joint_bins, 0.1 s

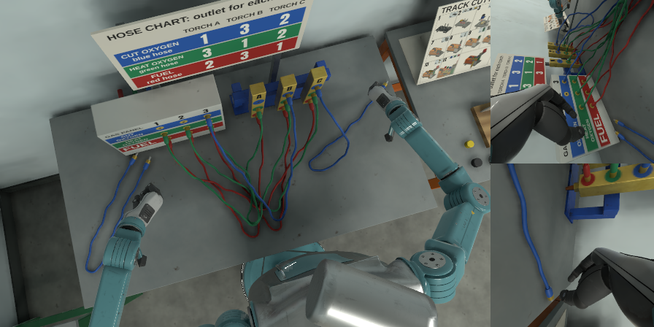R joints 40 55 -43 86 25 -37 -11, 613 -443 63, 44 -55 -71, 81 59 5, 10, tips 15 29 124, 15 65 125, 6 44 74. L joints 100 98 -88 126 86 -43 -45, 449 400 256, 57 30 -76, -47 88 0, 10, tips 15 -29 124, 16 -65 125, 6 -44 74. Torso joints 349. Base. Camera 269 159 1274, 18 -6 -98, -27 -96 0

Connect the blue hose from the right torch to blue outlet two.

128 128 128 127 128 129 128 27 128 128 128 128 128 128 128 128 128 128 128 128 128 128 128 128 27 128 128 128 128 128 128 128 128 128 128 128 128 128
